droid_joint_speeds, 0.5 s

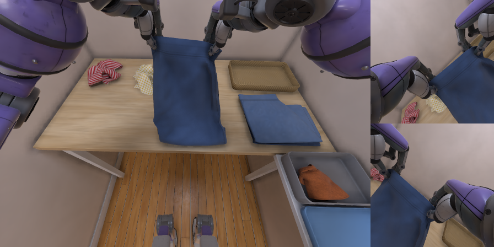R joints 102 45 -60 128 49 -83 64, 510 -69 1126, 26 17 -95, 94 20 29, 1, tips 16 39 123, 24 55 125, 6 54 125, -10 43 56. L joints 94 34 -46 126 44 -102 48, 509 79 1140, 25 0 -97, -93 26 -24, 0, tips 16 -41 123, 25 -54 126, 5 -52 124, -10 -43 56. Torso joints 444. Base. Head 0 57. Camera 151 0 1314, 54 0 -84, 0 -100 0

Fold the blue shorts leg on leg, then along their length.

[0.01, 0.00, 0.01, 0.02, 0.01, -0.01, 0.01, 1.00, 0.000, 0.000, 0.000, 0.000, 0.000, 0.000, 0.000, 0.000, 0.000, 0.000, 0.000, 0.000, 0.00, 0.00, 0.00, 0.01, 0.00, -0.01, 0.01, 1.00, 0.000, 0.000, 0.000, 0.000, 0.000, 0.000, 0.000, 0.000, 0.000, 0.000, 0.000, 0.000, 0.000, -0.122, 0.002, 0.000, 0.00, 0.00]
